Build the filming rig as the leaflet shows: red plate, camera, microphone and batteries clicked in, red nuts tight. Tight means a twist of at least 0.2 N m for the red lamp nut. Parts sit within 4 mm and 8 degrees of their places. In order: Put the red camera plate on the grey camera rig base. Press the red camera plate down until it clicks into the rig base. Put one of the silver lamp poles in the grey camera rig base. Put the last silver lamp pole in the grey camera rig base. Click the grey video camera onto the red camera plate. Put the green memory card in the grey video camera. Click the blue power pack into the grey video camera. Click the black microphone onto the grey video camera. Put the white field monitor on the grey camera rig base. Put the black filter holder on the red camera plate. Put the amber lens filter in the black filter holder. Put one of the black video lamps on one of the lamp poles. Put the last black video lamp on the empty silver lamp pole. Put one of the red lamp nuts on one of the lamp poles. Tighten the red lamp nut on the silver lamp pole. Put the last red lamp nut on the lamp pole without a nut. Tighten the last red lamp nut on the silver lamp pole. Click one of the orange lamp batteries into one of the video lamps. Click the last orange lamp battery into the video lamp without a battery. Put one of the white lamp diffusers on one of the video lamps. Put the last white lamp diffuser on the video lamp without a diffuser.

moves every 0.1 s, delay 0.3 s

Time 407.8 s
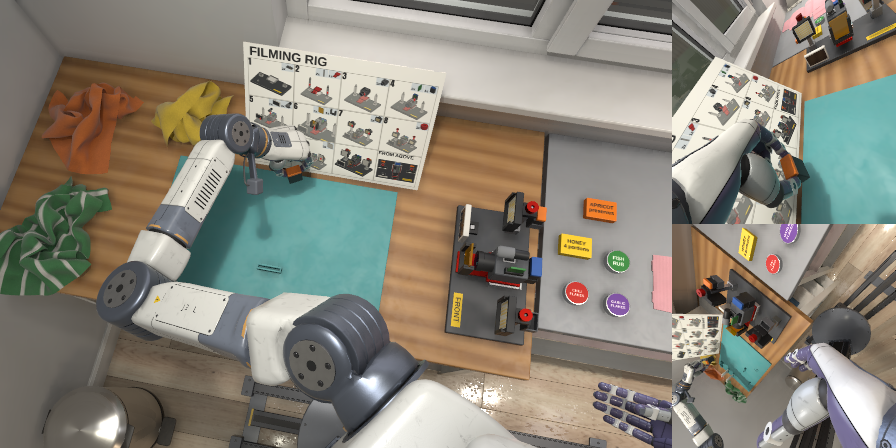C572 R616719249405496532504597524096t515488623i521606624m504606625r487607622l472604602e650683146 L479751362499600501405499470015t517476624i517436625m507455563r490457556l478458551e429692282

L539493474500521500500e502494515
L540492474500521499500e503493519
L541492473500521499500
L542493472499521500500
L542493472500521500500
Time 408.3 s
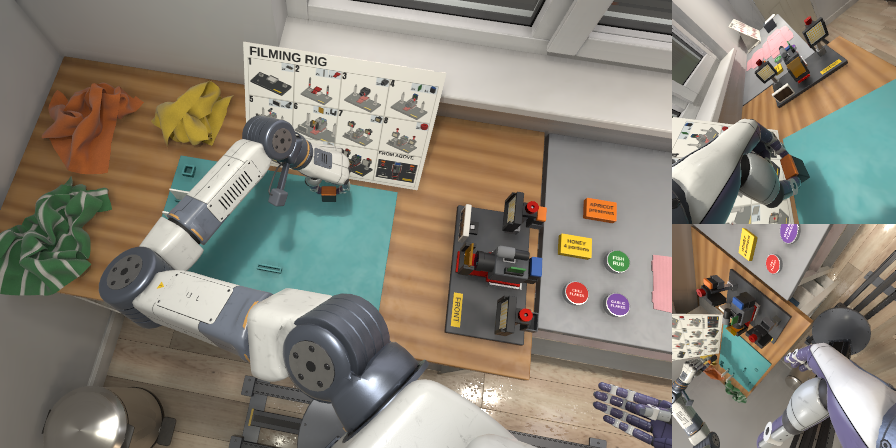C572 R616718249405496532504597524096t515488623i521606624m504606625r487607622l472604602e650683146 L501748348500600501400499508015t517476624i517436625m507455563r490457556l478458551e430690288

L542493472500521500500
L542493473500520499500
L542493473499520499500
L542493473499521499500
L541493473500521500500
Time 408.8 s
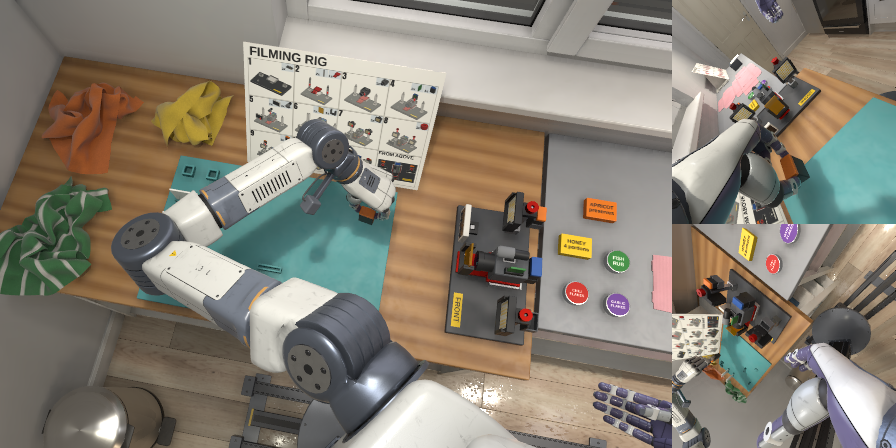C572 R616718249405496532504597524096t515488623i521606624m504606625r487607622l472604602e650683146 L519745336500600502408499539015t517476624i517436625m507455563r490457556l478458551e433688299

L541493473500521499500
L541493473500520499500
L542493473499520499500
L542492473499521500500
L542493474500521500500
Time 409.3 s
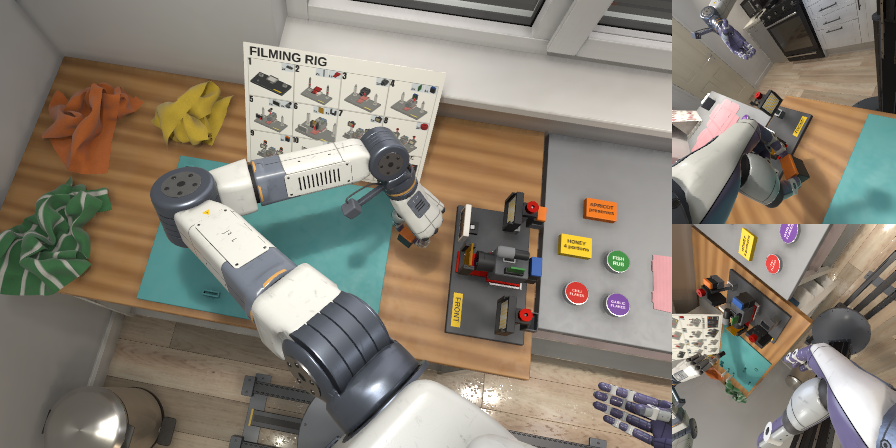C572 R616718249405496532504597524096t515488623i521606624m504606625r487607622l472604602e650683146 L539742323500600501427499568015t517476624i517436625m507455563r490457556l478458551e445685317

L542493475500521500500
L541493474500521499500
L541492474500521499500
L540492473500520500500
L541492472500520500500
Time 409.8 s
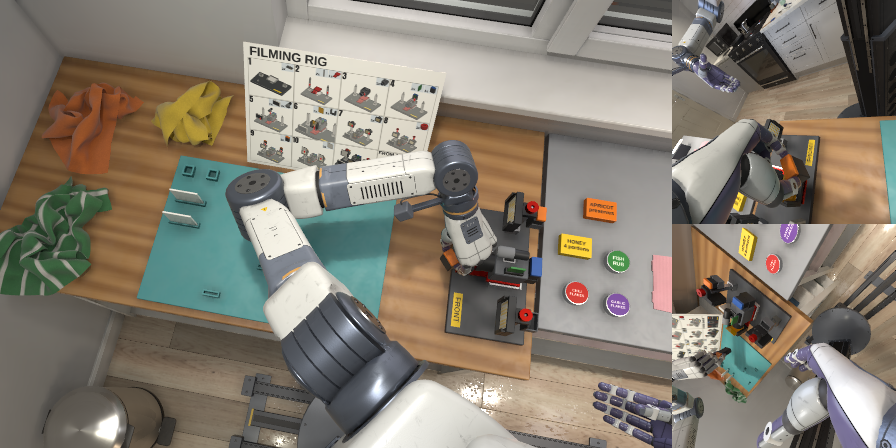C572 R616718249405496532504597524096t515488623i521606624m504606625r487607622l472604602e650683146 L559738311501600501454500589015t517476624i517436625m507455563r490457556l478458551e469702324

L541493472500521500500
L541493472500521500500e563501499
L541493472500521500500e561492501
L542493472500520500500e560483503
L544499472500517499500e558485496
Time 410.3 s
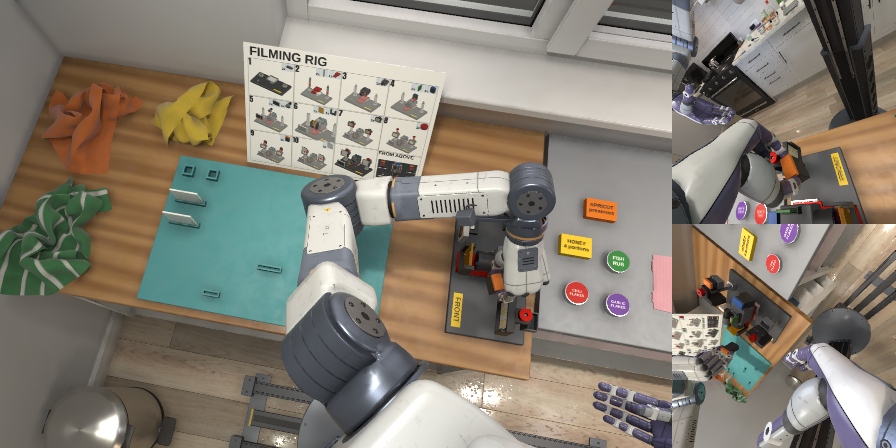C572 R616718249405496532504597524096t515488623i521606624m504606625r487607622l472604602e650683146 L579735298501600500488500599015t517476624i517436625m507455563r490457556l478458551e499709326

L543507473500512499500e552492488
L529520481499507500500
L512529492t502477493i501520493
L500531500
L496525502
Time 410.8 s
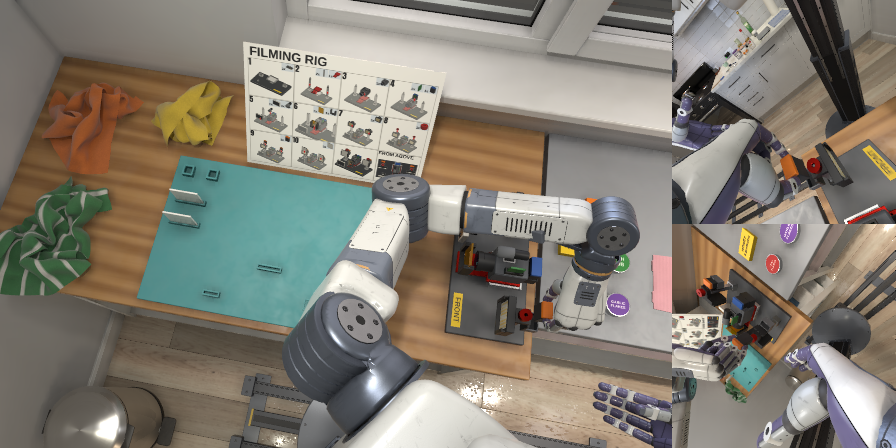C572 R616719249405496532504597524096t515488623i521606624m504606625r487607622l472604602e650683146 L599735285501600500516500599015t517476624i517436625m507455563r490457556l478458551e528704324

L497517502
L499511500
hold
L500501500
hold
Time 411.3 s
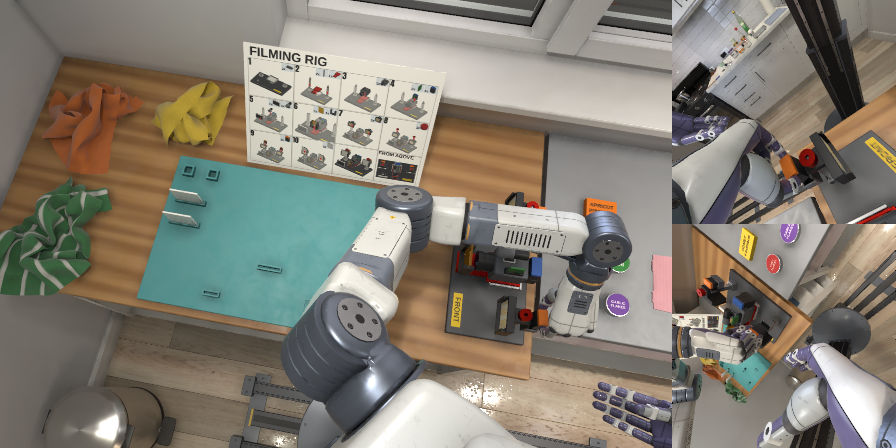C572 R616718249405496532504597524096t515488623i521606624m504606625r487607622l472604602e650683146 L600747285501600499517500599015t518475624i515435625m507455563r490457556l478458551e529708321

hold
Lt500478493
hold
hold
L500501500501502499500
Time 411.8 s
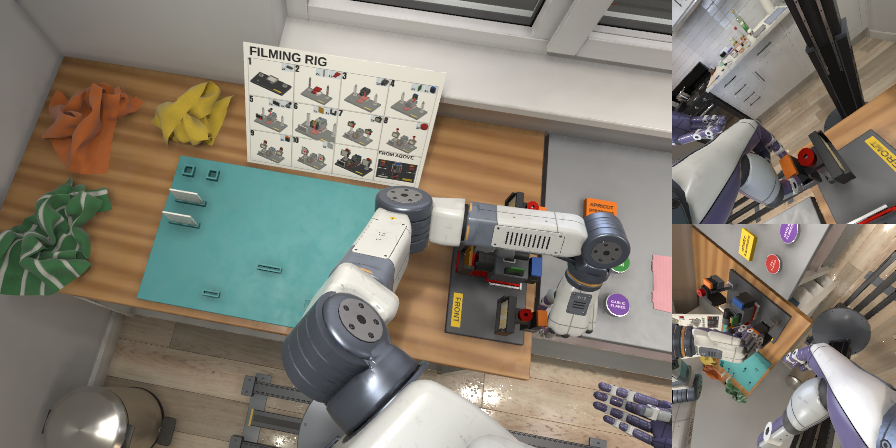C572 R616718249405496532504597524096t515488623i521606624m504606625r487607622l472604602e650683146 L600748285501600500517500599015t518475624i515435625m507455563r490457556l478458551e529708321

L499502500501504499500
L499502500500505499500
L499502500500505499500
L500502501500505498500
L500503501500505498500
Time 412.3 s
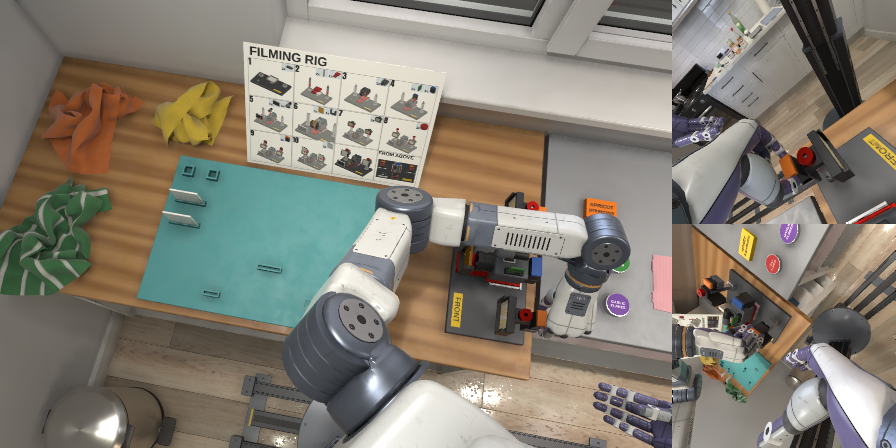C572 R616718249405496532504597524096t515488623i521606624m504606625r487607622l472604602e650683146 L600748285502600500520499598015t517475624i515435625m507455563r490457556l478458551e529708321

L500504500500503499500t500479494i504522493
L499505499
L499506499
L500506500
L500506501
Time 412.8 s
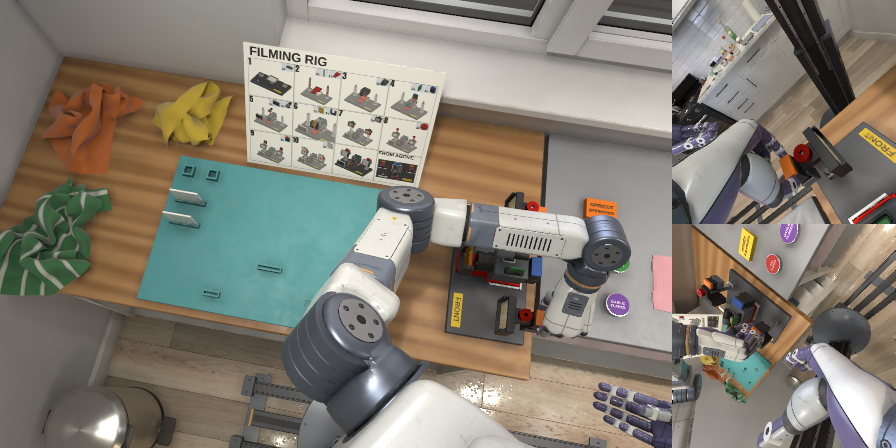C572 R616718249405496532504597524096t515488623i521606624m504606625r487607622l472604602e650683146 L600750285504600500527499596015t517475624i515435626m507455563r490457556l478458551e529708321

L500506500
L500506500
L500507500
L500507501
L499508501
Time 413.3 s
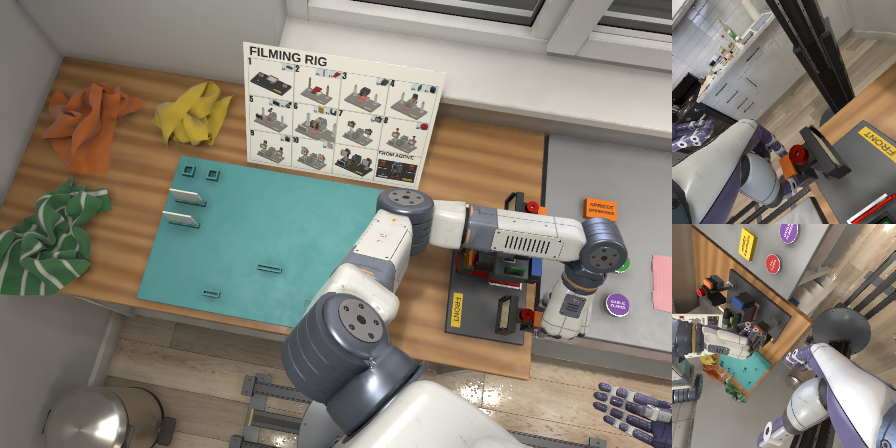C572 R616718249405496532504597524096t515488623i521606624m504606625r487607622l472604602e650683146 L600752285504600500526499596015t516475624i516435626m507455563r490457556l478458551e529709320

L499508501
L499499501
hold
L500498501
hold
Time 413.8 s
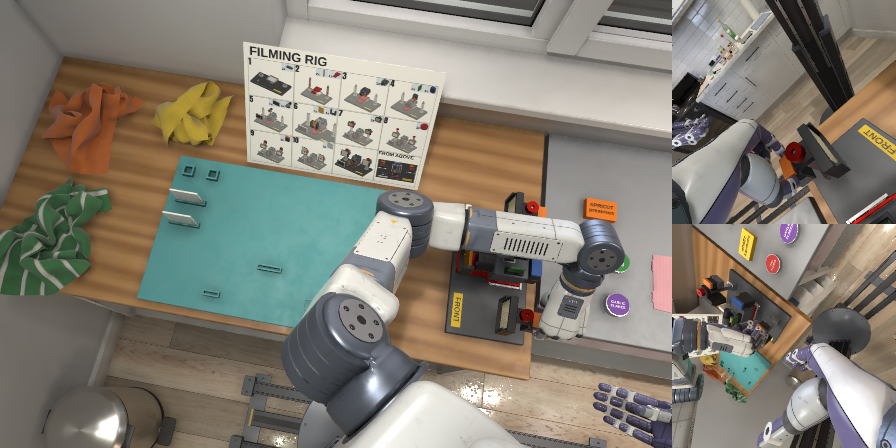C572 R616718249405496532504597524096t515488623i521606624m504606625r487607622l472604602e650683146 L600754285504600500526499596015t516475624i516435626m507455563r490457556l478458551e529709319

Lt499479494i503522492
hold
L500501500
L500503500
L500506500
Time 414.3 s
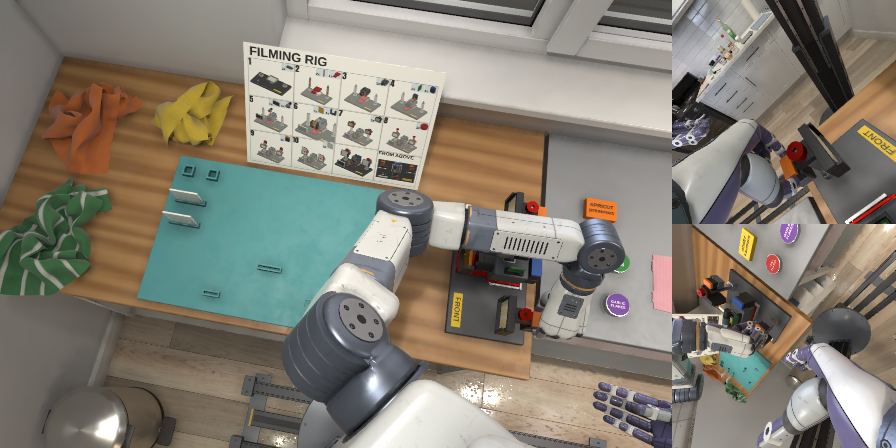C572 R616718249405496532504597524096t515488623i521606624m504606625r487607622l472604602e650683146 L600754285504600500526499596015t516475624i516435626m507455563r490457556l478458551e529709320

L500508500
L500509501
L499509501
hold
L499507501
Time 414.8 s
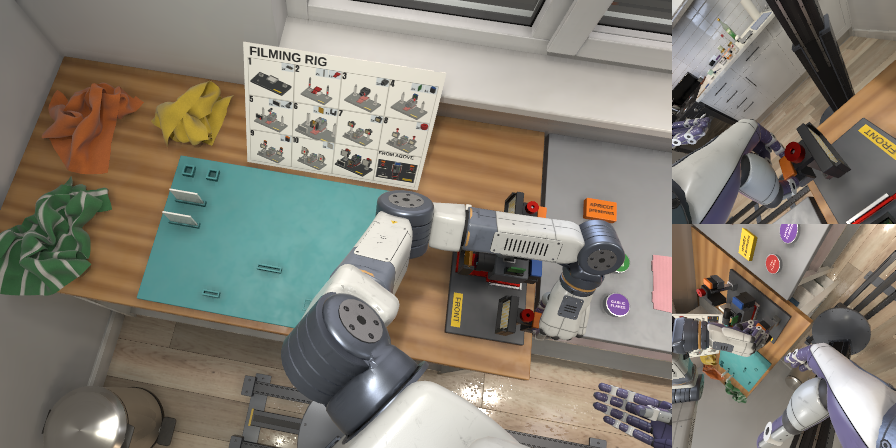C572 R616718249405496532504597524096t515488623i521606624m504606625r487607622l472604602e650683146 L600755284504600500526499596015t516475624i516435626m507455563r490457556l478458551e529709319

hold
hold
hold
hold
Le498508492
Le498515485
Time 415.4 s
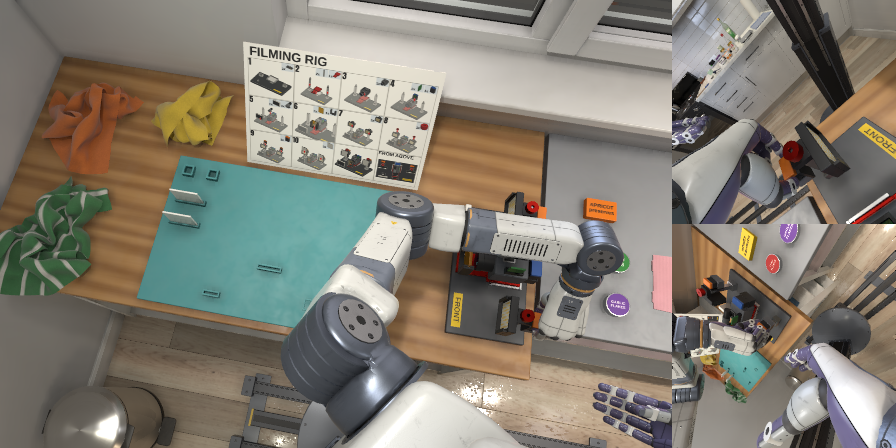C572 R616718249405496532504597524096t515488623i521606624m504606625r487607622l472604602e650683146 L600755284505600500526499596015t516475624i516436625m507455563r490457556l478458551e529710319

Le498519479
Le499516482
hold
Lt501478493
hold
hold
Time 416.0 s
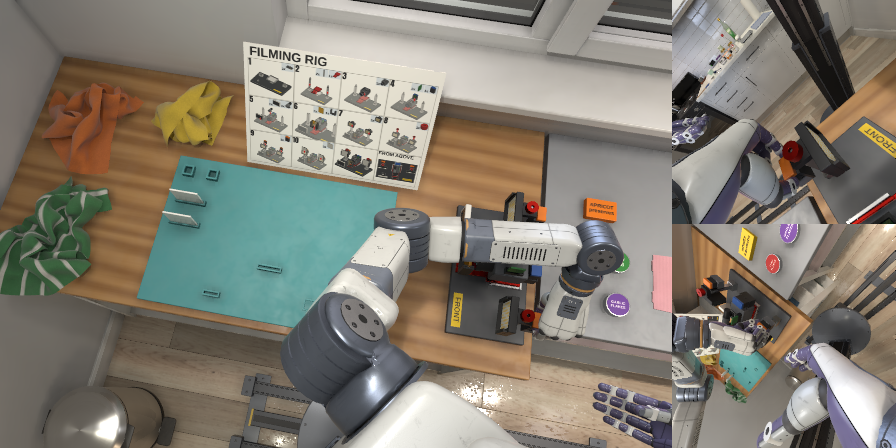C572 R616718249405496532504597524096t515488623i521606624m504606625r487607622l472604602e650683146 L600755284505600500526499597015t516475624i516436625m507455563r490457556l478458551e529715312

L498504501t501480495i502519494
L498502501500500500500t500491498i501509498
L498500501t500501500i501500500
L499499501t500502500i501497500e499496505
L500493501t500504500i500496500e501491510
L498485502500499500500t500512500i500485500m500501504r500501502l500501501e499490512
L490475506500494500500t500524500i500474499m500502507r500501504l501502505
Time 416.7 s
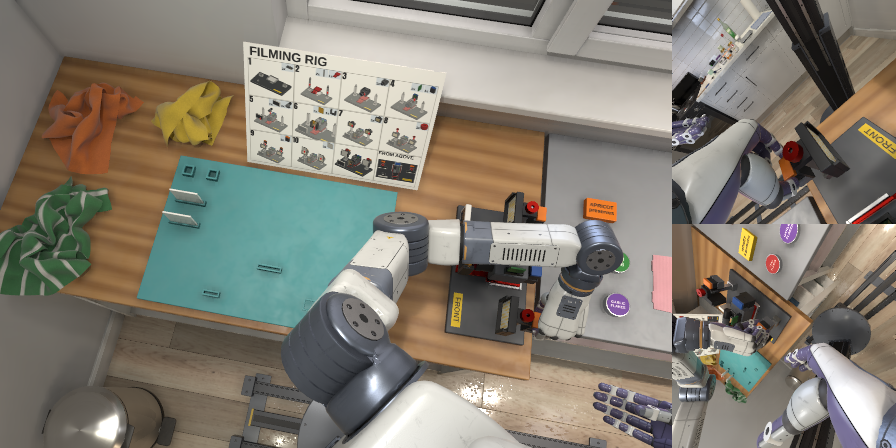C572 R616718249405496532504597524096t515488623i521606624m504606625r487607622l472604602e650683146 L600755285505600500526499597017t515477624i515435626m507455563r490457556l478458551e529716312

L479471510500489500500t500519500i500477499m500502507l500501504e475502509
L473478514500483500500m500500506r500502507l501501506e464507507
L471490515499480500500t500503500i500496500m500499504
L471498515499478501500m500499503l501501504
L473500514500478501500r500500502l500500502
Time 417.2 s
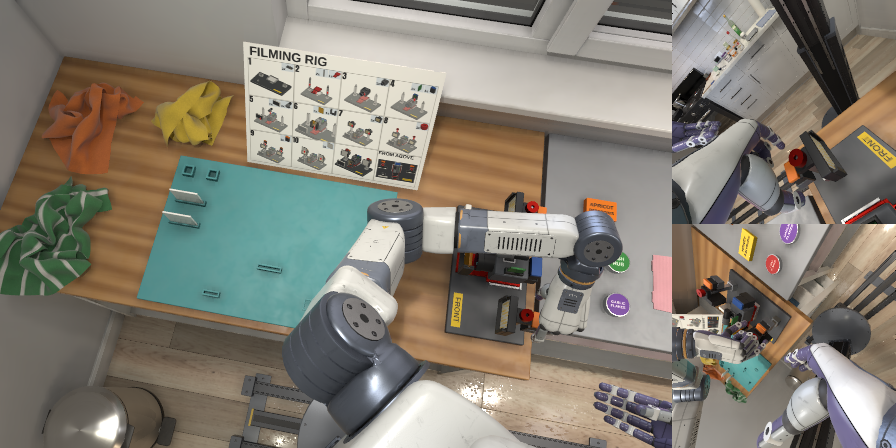C572 R616719249405496532504597524096t515488623i521606624m504606625r487607622l472604602e650683146 L596747287505600500519499598049t515497624i515410625m507457569r490458560l478460554e524713317

L474500514500479501500
L474500515500479500500
L473500515500479500500
L472500515500478500500
L472500515500478500500
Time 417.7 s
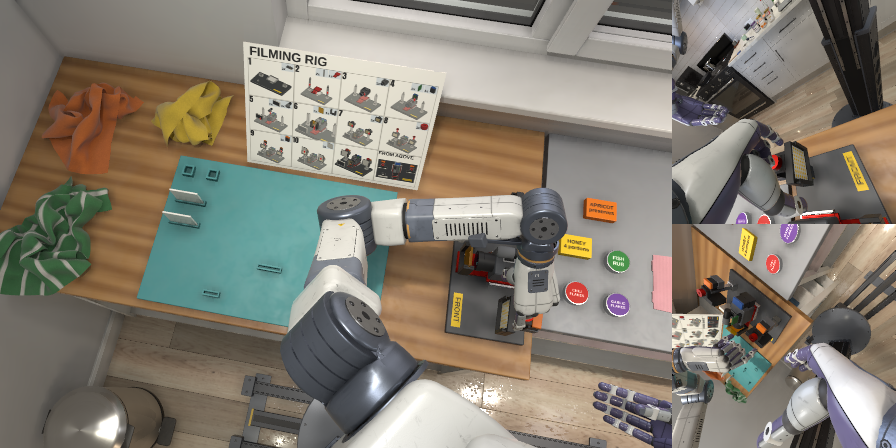C572 R616718249405496532504597524096t515488623i521606624m504606625r487607622l472604602e650683146 L582744294504600501481499598054t515501624i515406625m507456574r490460566l479461559e499715319

L473501515500478500500
L474502514500479500500m500500501
L473502514500479500500e456489490
L472502513499479500500
L472502513499479500500
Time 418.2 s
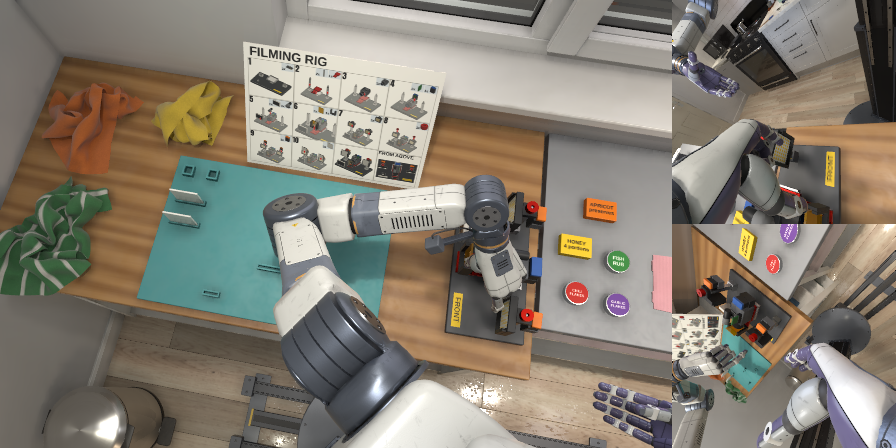C572 R616718249405496532504597524096t515488623i521606624m504606625r487607622l472604602e650683146 L570744301503600503451499587054t515501624i515406625m507456574r490460566l479461559e481713318

L472502513500478501500
L473502513500478501500
L473502513500478500500
L473502512500479500500e462480481
L472502512500479500500e465483477
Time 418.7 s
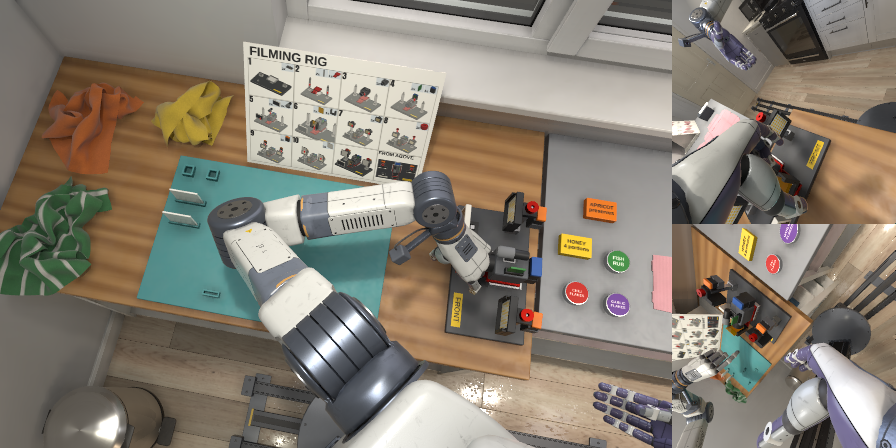C572 R616718249405496532504597524096t515488623i521606624m504606625r487607622l472604602e650683146 L556745307502600503423500564054t515501624i515406625m507456574r490460566l479461559e459706313

L473502512500479500500
L473502513500479500500
L474502513500479501500
L474502513500478501500
L474502513500478500500
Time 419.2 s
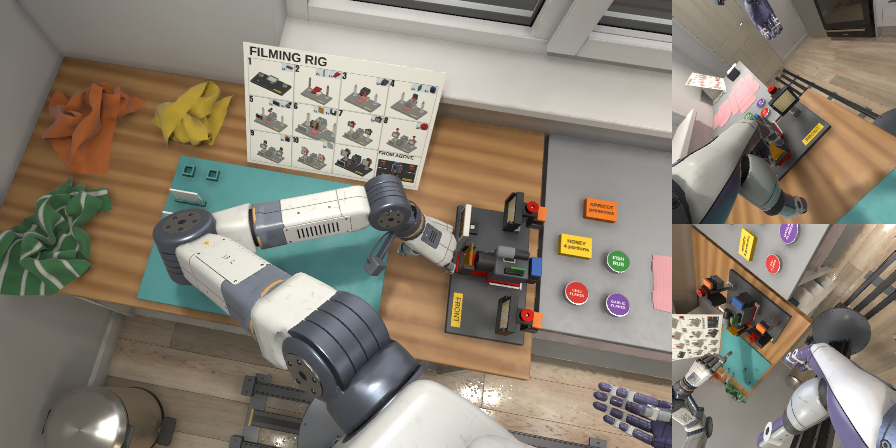C572 R616719249405496532504597524096t515488623i521606624m504606625r487607622l472604602e650683146 L543746313501600503406500533054t515501624i515406625m507456574r490460566l479461559e442697303

L473503513500478500500
L472502512500479500500
L473502512500479501500
L472502512500479501500
L473503512501479501500
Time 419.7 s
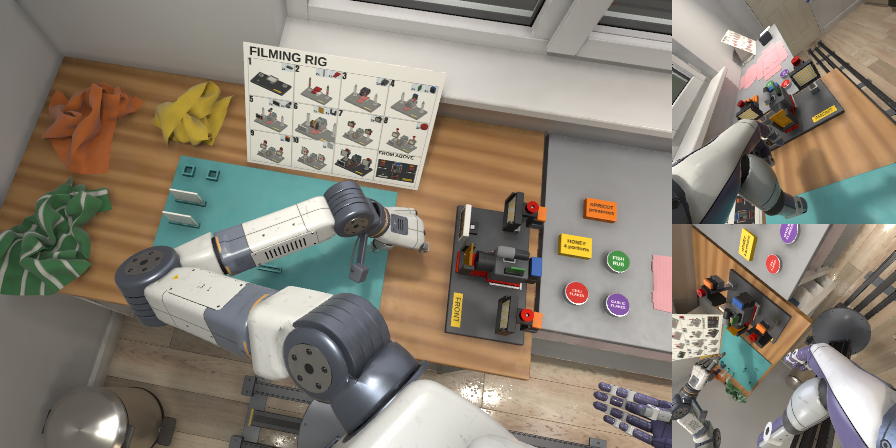C572 R616718249405496532504597524096t515488623i521606624m504606625r487607622l472604602e650683146 L529747320500600502400500493054t515501624i515406625m507456574r490460566l479461559e431695282

L472503512501478500500
L472503511500478500500
L472503510500479500500e505507463
L472502510500479500500
L472502511500478500500
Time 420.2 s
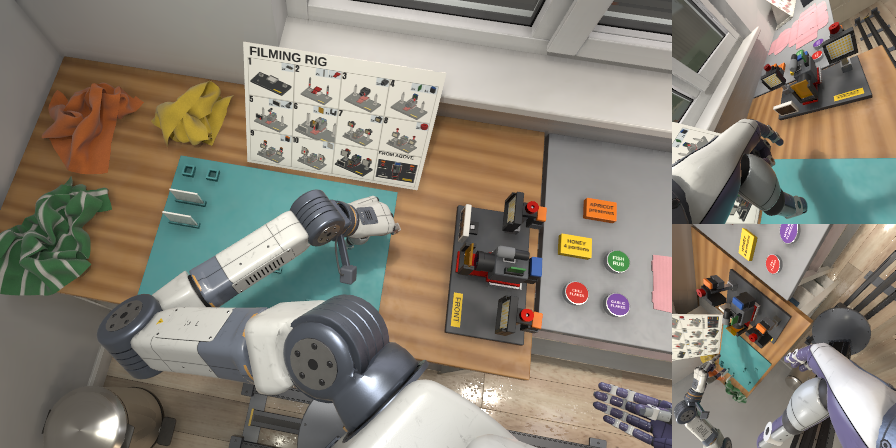C572 R616718249405496532504597524096t515488623i521606624m504606625r487607622l472604602e650683146 L516748325499600502409500459054t515501624i515406625m507456574r490460566l479461559e429697264

L471502511500478501500
L472502511500479501500
L472502511500479500500
L474502511500480500500
L483501507500486500500
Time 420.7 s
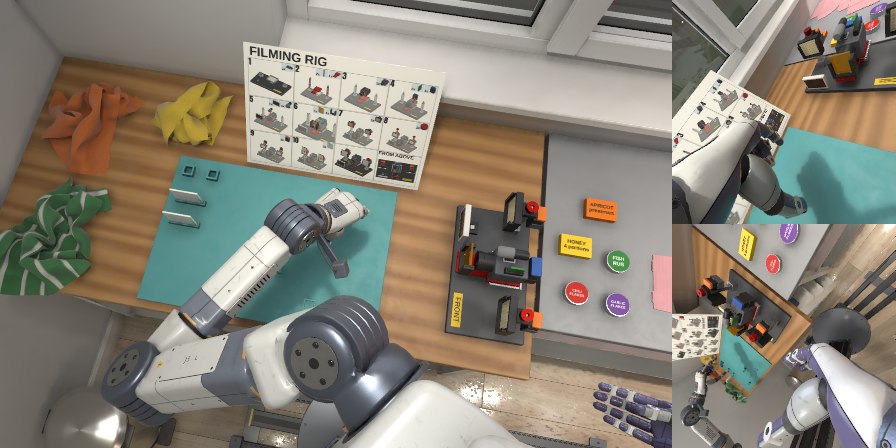C572 R616718249405496532504597524096t515488623i521606624m504606625r487607622l472604602e650683146 L503749330499600501427500432054t515501624i515406625m507456574r490460566l479461559e432700251

L493500503
hold
hold
hold
hold
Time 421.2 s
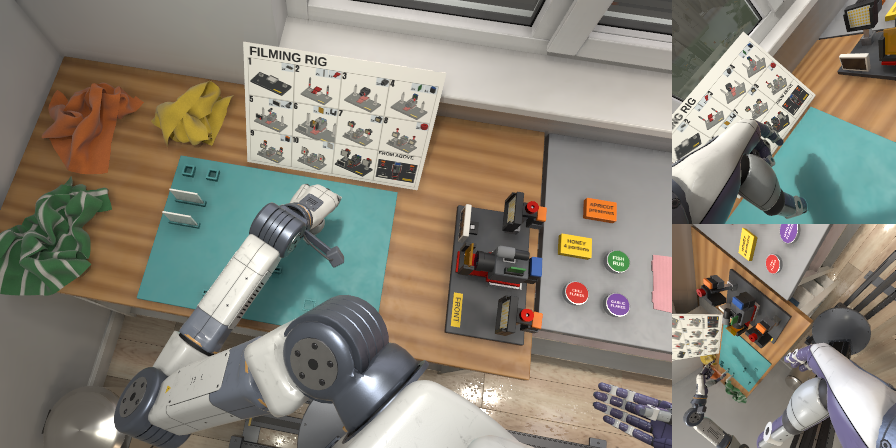C572 R616718249405496532504597524096t515488623i521606624m504606625r487607622l472604602e650683146 L493749333499600501447500415054t515501624i515406625m507456574r490460566l479461559e436703244

L489499504500492500500
L478499508500484500500
L471500510500479500500
L471502509500478500500
L471503510500478500500
L471504510500478500500
L472503510500479501500
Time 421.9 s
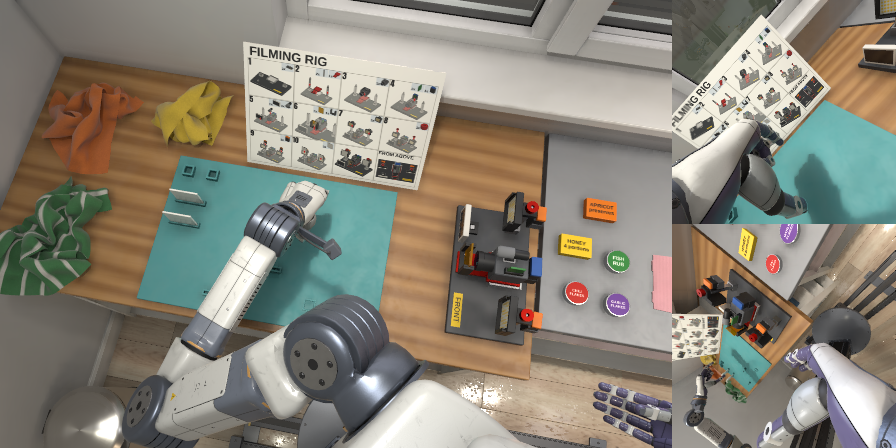C572 R616718249405496532504597524096t515488623i521606624m504606625r487607622l472604602e650683146 L485749336499600500465500406054t515501624i515406625m507456574r490460566l479461559e441706240

L473503509500479501500
L472502510500478500500
L472503510500478500500
L471502509500478500500
L471502509500479500500e505507507
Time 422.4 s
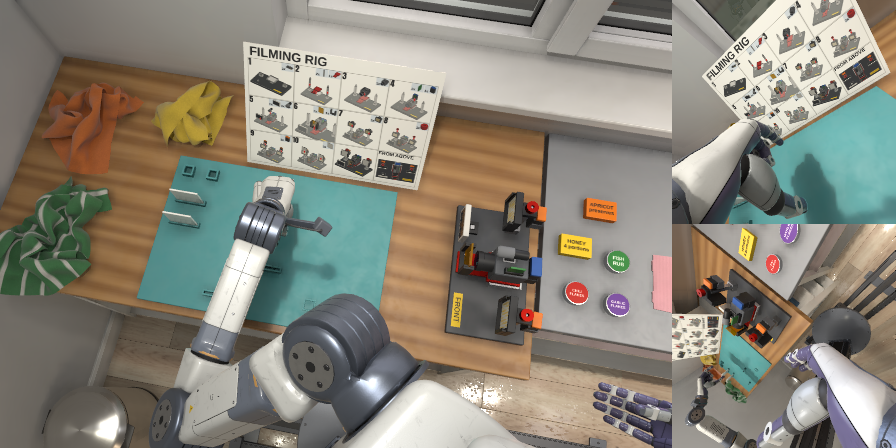C572 R616718249405496532504597524096t515488623i521606624m504606625r487607622l472604602e650683146 L472751341499600500501500400054t515501624i515406625m507456574r490460566l479461559e448713238

L470502509500479501500e498502509
L470503509500479501500e497502512
L471503509500478500500e499503513
L472503509500478500500e502506514
L472502509500478501500
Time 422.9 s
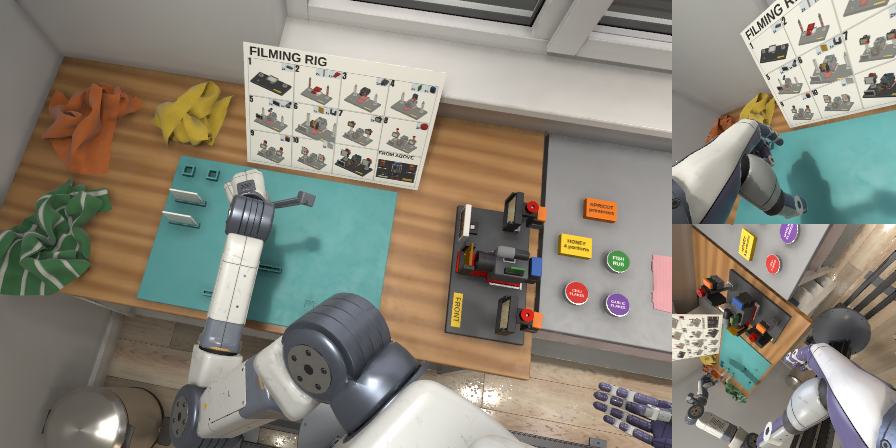C572 R616718249405496532504597524096t515488623i521606624m504606625r487607622l472604602e650683146 L459752344500600499533500405054t515501624i515406625m507456574r490460566l479461559e451716241

L471502509500478501500
L471502509500479500500
L471503508500479500500
L470503508500478500500
L470503508500478501500
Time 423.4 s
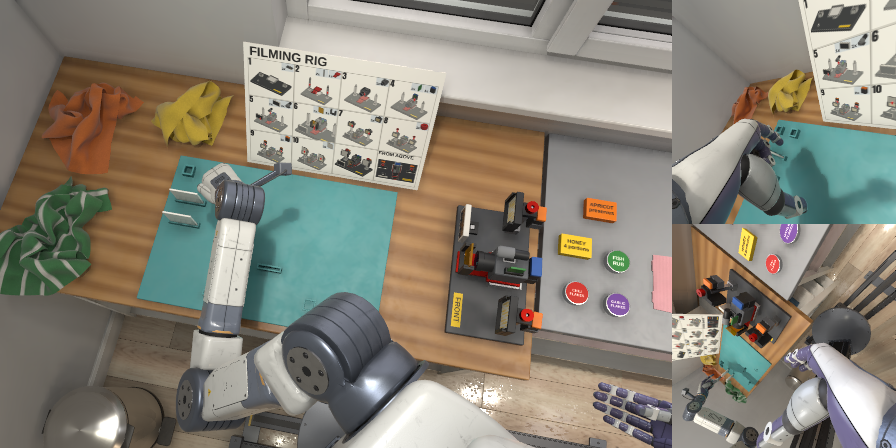C572 R616718249405496532504597524096t515488623i521606624m504606625r487607622l472604602e650683146 L445753349500600499565500424054t515501624i515406625m507456574r490460566l479461559e452720248

L470503509500478501500
L470502509500479501500e502502525
L469502509500479500500e500501526
L469503509500479500500e500499526
L468508510500482500500
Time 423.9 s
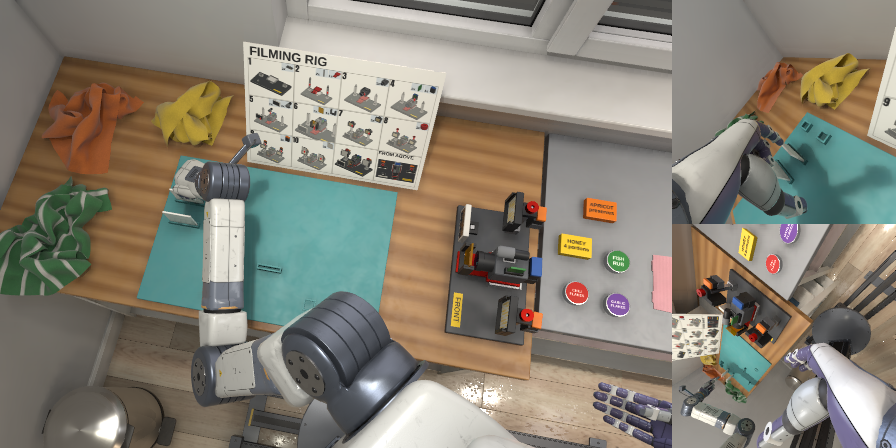C572 R616718249405496532504597524096t515488623i521606624m504606625r487607622l472604602e650683146 L429754353500600499589500455054t515500624i515406625m507456574r490460566l479461559e456723261

L468512510500486501500
L477515507
L489514503500497501500
L498509500
L501504499
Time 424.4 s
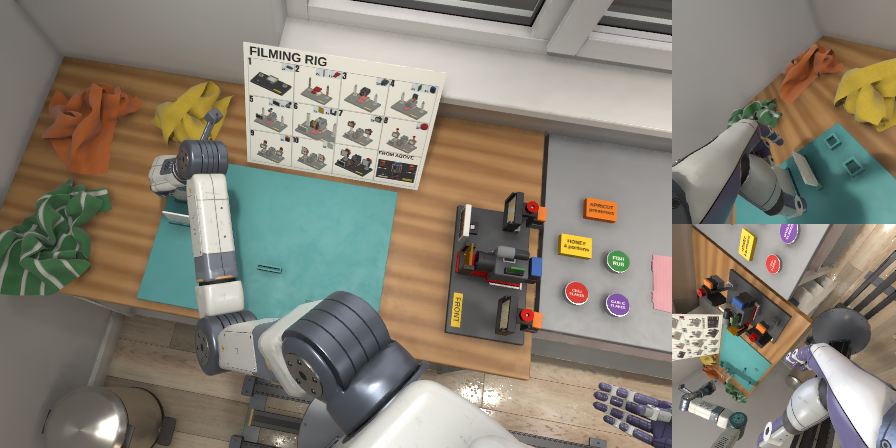C572 R616718249405496532504597524096t515488623i521606624m504606625r487607622l472604602e650683146 L415757357501600499598499481054t515500624i515406625m507456574r490460566l479461559e456723271

hold
hold
hold
L500508500
L501516499501500500500
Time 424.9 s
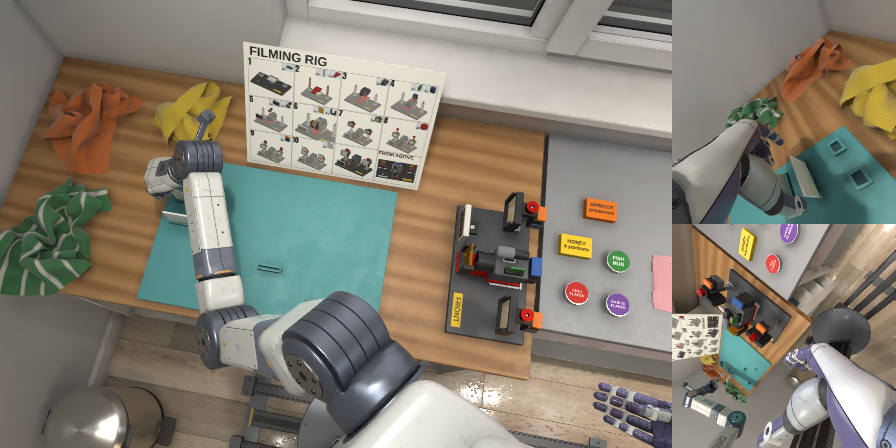C572 R616718249405496532504597524096t515488623i521606624m504606625r487607622l472604602e650683146 L413761357500600499599500483054t515500624i515406625m507456574r490460566l479461559e456723272

L501520499
L501518499
L500513500
L500510500
hold
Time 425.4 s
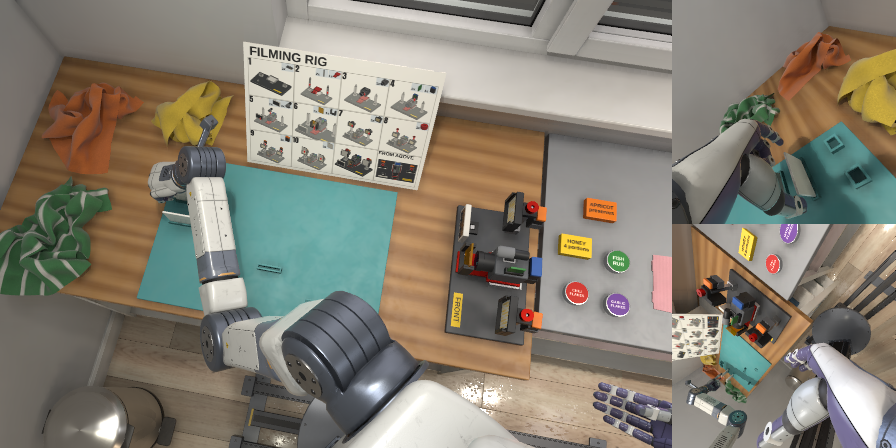C572 R616718249405496532504597524096t515488623i521606624m504606625r487607622l472604602e650683146 L413767357500600500599500483054t515500624i515406625m507456574r490460566l479461559e458724272

hold
hold
L500498500
L500497499
L500498499
L500501499
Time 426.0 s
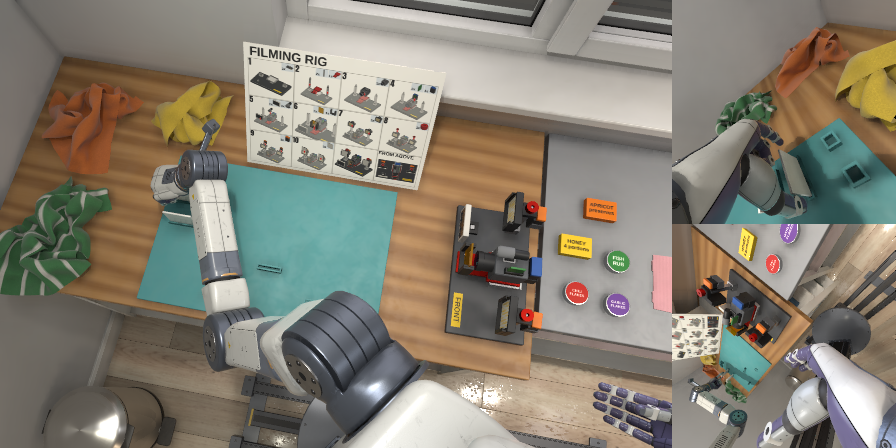C572 R616718249405496532504597524096t515488623i521606624m504606625r487607622l472604602e650683146 L413770357500600500599500483054t515500624i515406625m507456574r490460566l479461559e458724272

hold
hold
hold
Lt500494500i500506500
hold
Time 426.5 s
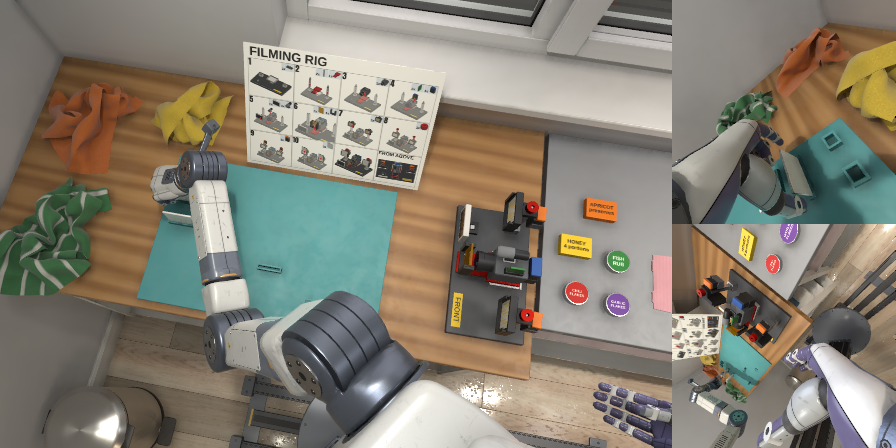C572 R616718249405496532504597524096t515488623i521606624m504606625r487607622l472604602e650683146 L413769357500600500599500483054t515500624i515406625m507456574r490460566l479461559e458724271

Li500506500
Lt500495500i500506500
Lt500495500i500506500
Lt500495500i500506500
Lt500499500i500501500
Lt500494500i500506500m500500499
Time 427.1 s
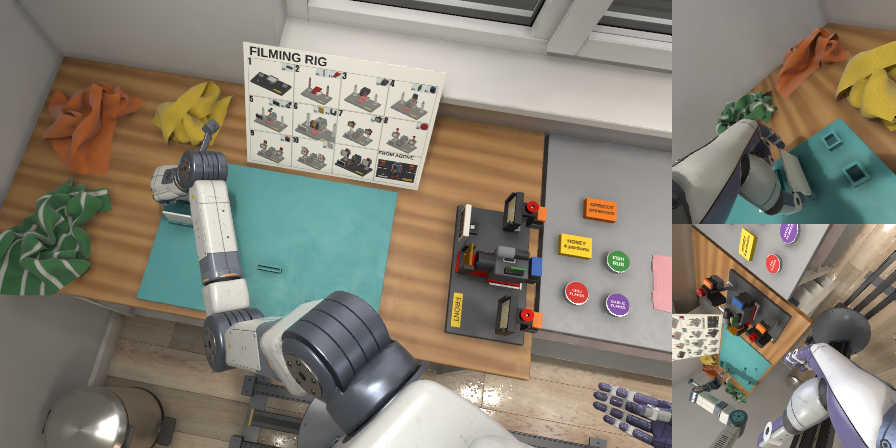C572 R616718249405496532504597524096t515488623i521606624m504606625r487607622l472604602e650683146 L413769357500600500599500483043t515493624i515415625m507456574r490460566l479461559e458724271

Lt500489500i500511500m500500497r500500497l500500497
Lt501486499i501514499l501500497
Lm500500497r500500497
Lt500485499i501514499m500500497r500500497l501499498
Lm500500497l501500498
Lm500500497r500500497l500500498
Lm500500497r500500497l500500498
hold
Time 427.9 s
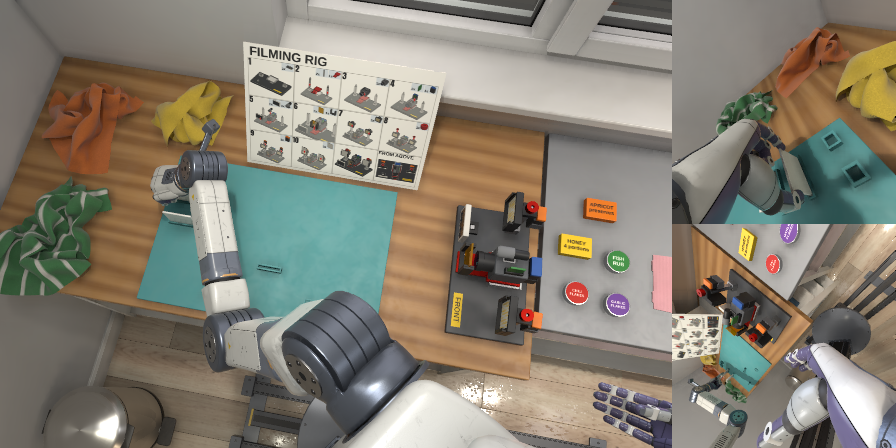C572 R616718249405496532504597524096t515488623i521606624m504606625r487607622l472604602e650683146 L413769357500600500599500483040t515492624i515417625m507456570r490460562l479460556e458724271

L500495500t501486500m500500497r500499498l500499498
L500486500
L507475500500502500500m500500497r499499498l500499498e493497497
L521466499500505500500
L538467498500509500500
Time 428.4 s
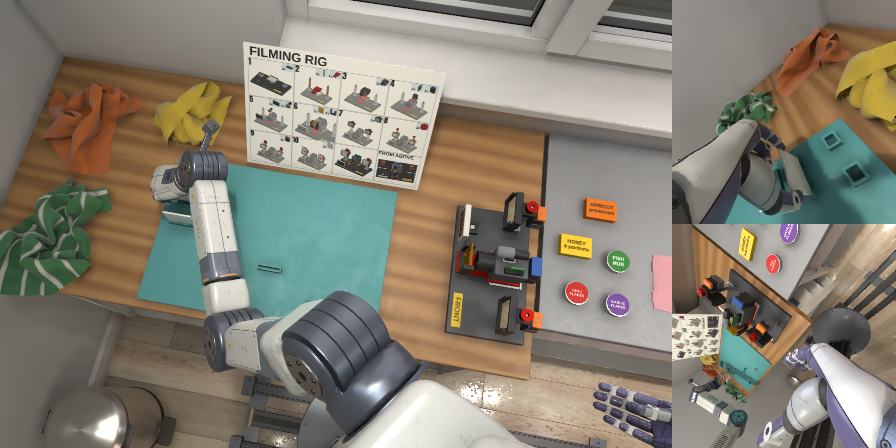C572 R616718249405496532504597524096t515488623i521606624m504606625r487607622l472604602e650683146 L413769357500600500599500483040t515492624i515417625m507456566r491460558l479460553e458724271

L551477497499513500500m500499499r500498499l500499499
L559487496499515500500
L562492496499516500500e509506486
L563493496500516499500e508505488
L560492496500516499500
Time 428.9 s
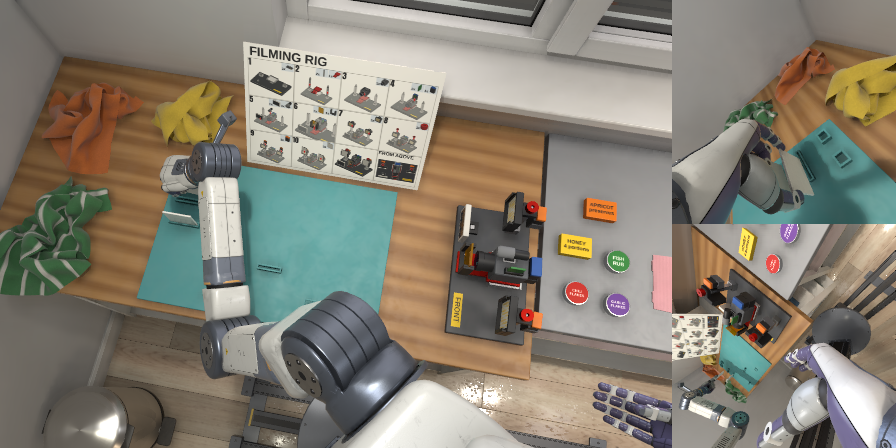C572 R616718249405496532504597524096t515488623i521606624m504606625r487607622l472604602e650683146 L428755356499600500596501471041t515492625i515417625m507455563r490458556l478458551e459725267

L560490496500516499500
L561490496500516500500
L561490495500516500500
L560490494499516500500e507503504
L561490494499516499500e507503507
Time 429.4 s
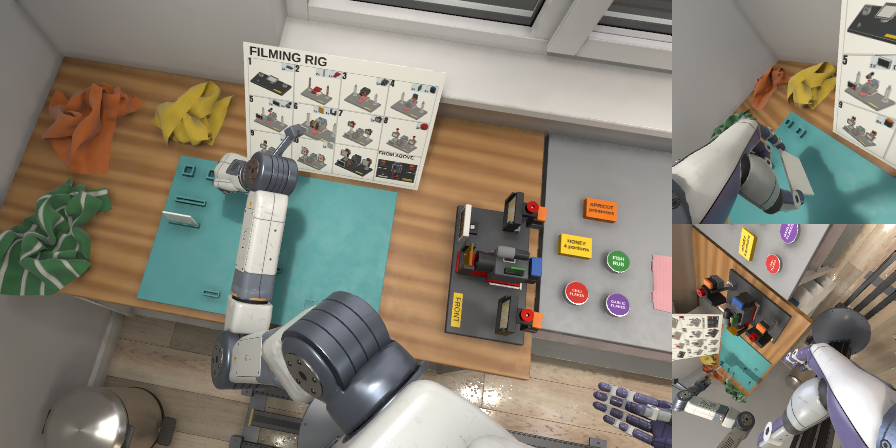C572 R616718249405496532504597524096t515488623i521606624m504606625r487607622l472604602e650683146 L454752355499600500586501449041t515492625i515417625m507455563r490457556l478458550e462727263

L561490494500515499500e509504510
L561490494500515499500e512505513
L561490494500516500500
L560490495500516500500
L560490495500516500500
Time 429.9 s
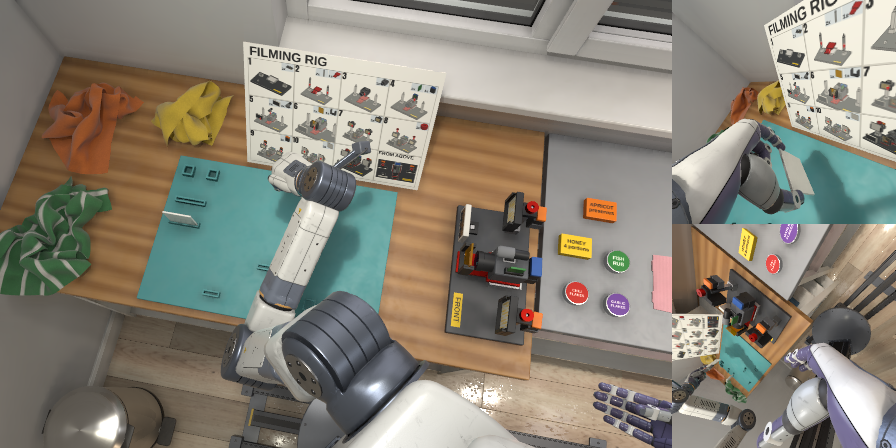C572 R616718249405496532504597524096t515488623i521606624m504606625r487607622l472604602e650683146 L487746352499600501568501427041t515492625i515417625m507455563r490457556l478458550e468730266

L561490494500516499500
L560491494499516499500
L561490493500516500500e526503524
L561489494500516500500e528502525
L561489495500516500500e531501524
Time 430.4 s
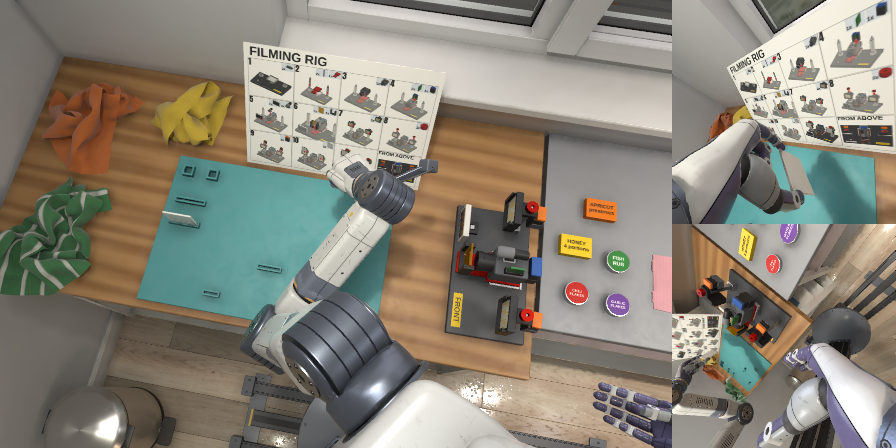C572 R616718249405496532504597524096t515488623i521606624m504606625r487607622l472604602e650683146 L513742350499600501549501413041t515492625i515417625m507455563r490457556l478458550e475732273

L562490496500516499500e536500523
L562491496500516500500
L562490495500516499500
L562489495500516499500
L562489494500516499500
